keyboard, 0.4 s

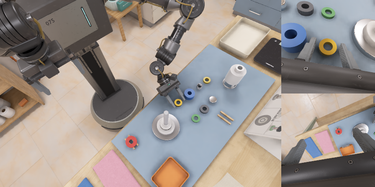R -290 410 273, 0 100 0, 82 0 57, 110. L 95 810 356, 48 54 -69, -82 0 -58, 54. Base. Camera 840, -11 88 45, 99 12 0

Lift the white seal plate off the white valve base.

L> a1 r7 w2 x1
